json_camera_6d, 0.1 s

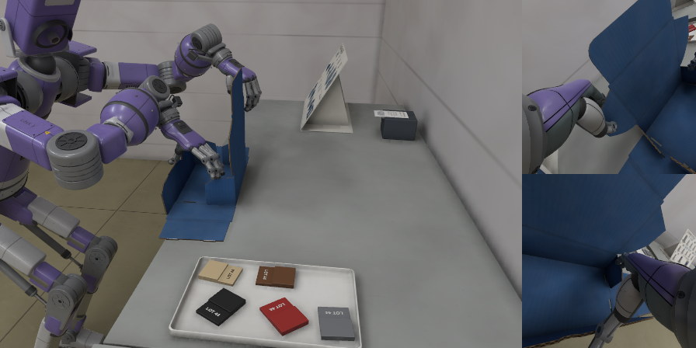R -167 -4 1109, 4 92 39, 83 19 -53, 96, tips 15 -36 106, 21 130 107, 4 130 108, -12 131 104. L -50 -194 1257, 11 93 35, -88 -7 47, 11, tips 15 -34 124, 21 -60 125, 4 -60 125, -13 -60 122. Base. Camera 1300, 1 -91 -41
{"right": {"position": [-0.167, -0.004, 1.109], "rotation": [0.563, -0.343, 0.752, 0.825, 0.185, -0.533], "gripper": 0.096, "thumb": [0.015, -0.036, 0.106], "index": [0.021, 0.130, 0.107], "middle": [0.004, 0.130, 0.108], "ring": [-0.012, 0.131, 0.104]}, "left": {"position": [-0.050, -0.194, 1.257], "rotation": [-0.465, 0.357, -0.810, -0.878, -0.070, 0.473], "gripper": 0.011, "thumb": [0.015, -0.034, 0.124], "index": [0.021, -0.060, 0.125], "middle": [0.004, -0.060, 0.125], "ring": [-0.013, -0.060, 0.122]}, "base": [0.000, 0.000, 0.000]}

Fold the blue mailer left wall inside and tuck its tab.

{"right": {"position": [-0.166, 0.000, 1.111], "rotation": [0.560, -0.341, 0.755, 0.828, 0.199, -0.525], "gripper": 0.096, "thumb": [0.015, -0.035, 0.108], "index": [0.021, 0.130, 0.106], "middle": [0.005, 0.124, 0.112], "ring": [-0.012, 0.131, 0.104]}, "left": {"position": [-0.044, -0.192, 1.255], "rotation": [-0.587, 0.328, -0.740, -0.803, -0.117, 0.585], "gripper": 0.000, "thumb": [0.016, -0.046, 0.120], "index": [0.021, -0.052, 0.123], "middle": [0.004, -0.056, 0.124], "ring": [-0.013, -0.060, 0.122]}, "base": [0.000, 0.000, 0.000]}
